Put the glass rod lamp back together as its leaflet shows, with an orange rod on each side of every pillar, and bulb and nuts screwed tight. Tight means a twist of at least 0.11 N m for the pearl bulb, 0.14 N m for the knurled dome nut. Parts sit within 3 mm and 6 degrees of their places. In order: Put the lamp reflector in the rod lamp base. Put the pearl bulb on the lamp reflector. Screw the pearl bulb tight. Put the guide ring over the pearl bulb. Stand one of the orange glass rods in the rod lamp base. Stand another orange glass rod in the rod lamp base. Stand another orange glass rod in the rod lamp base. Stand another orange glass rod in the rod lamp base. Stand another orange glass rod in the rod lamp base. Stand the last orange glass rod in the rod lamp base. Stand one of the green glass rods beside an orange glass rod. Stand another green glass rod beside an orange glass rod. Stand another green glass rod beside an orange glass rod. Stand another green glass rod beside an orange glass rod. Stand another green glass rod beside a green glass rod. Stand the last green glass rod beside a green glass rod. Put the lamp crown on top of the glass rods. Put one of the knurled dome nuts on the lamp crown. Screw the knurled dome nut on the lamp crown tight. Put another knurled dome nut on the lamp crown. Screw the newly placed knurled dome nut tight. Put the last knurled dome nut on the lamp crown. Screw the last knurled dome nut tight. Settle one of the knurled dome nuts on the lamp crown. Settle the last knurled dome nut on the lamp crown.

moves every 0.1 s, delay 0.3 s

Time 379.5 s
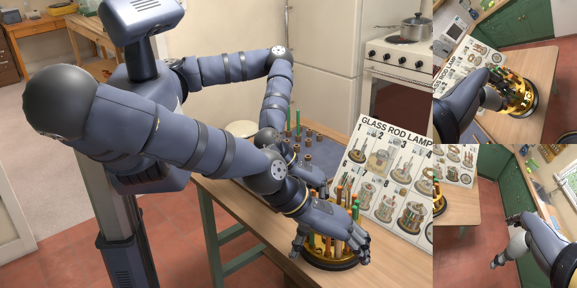C530 R534640384500600500600500496096t515488623i521606624m504606625r487607622l472604602e446548364 L546680465504600499402504520005t515465624i524446625m507445625r490457555l478458550e536604544

L500504500
hold
hold
hold
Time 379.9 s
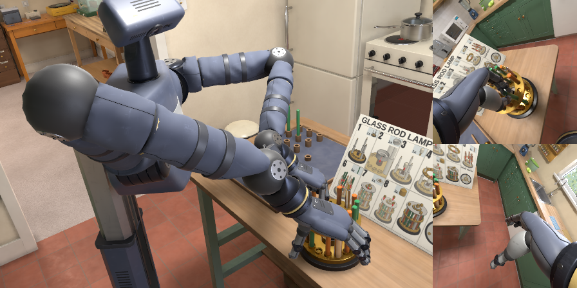C530 R534640384500600500600500496096t515488623i521606624m504606625r487607622l472604602e446548364 L546681465504600499402504520005t515465624i524446625m507445625r490457555l478458550e536605544

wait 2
Lt500494498i500502499m499504498
Lt500499500i500501500m500501500
Lt500502500i500498500m500498500
Lt500503500i500497500m501497500
Lt500504500i500496500m500496500
Lt500508500i500489500m500490500r500501502l500501501
Lt500509500i499488500m500489500r500504503l500501503
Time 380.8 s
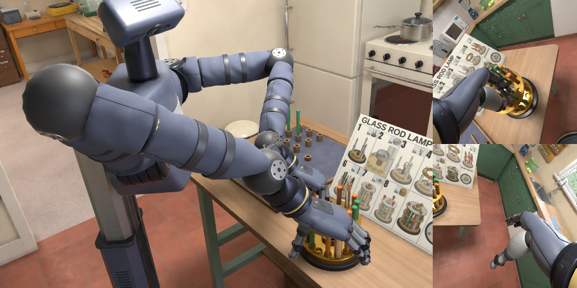C530 R534640384500600500600500496096t515488623i521606624m504606625r487607622l472604602e446548364 L546682465504600499402504520008t515467624i524444625m506443625r490457555l478458550e536605544

Lt500505500m500491500r500501505l501502506
Lt500502500r500501504l501501504
Lr500500507
Lr500501505l500500502
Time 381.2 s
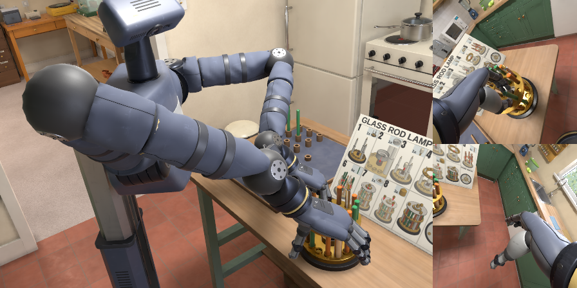C530 R534640384500600500600500496096t515488623i521606624m504606625r487607622l472604602e446548364 L546682465504600499402504520027t515475624i524433625m507433625r490459558l478459552e536605544

Lr500500504
Lr500500502
Ll500500502
hold
